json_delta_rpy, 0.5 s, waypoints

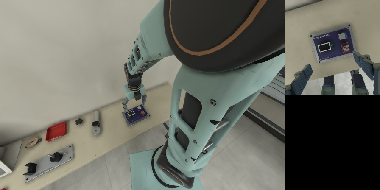R 362 103 167, 6 2 -100, 31 -95 0, 110. Base. Camera -2 121 673, 66 -12 -74, -18 -98 0

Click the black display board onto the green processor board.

{"done": true}
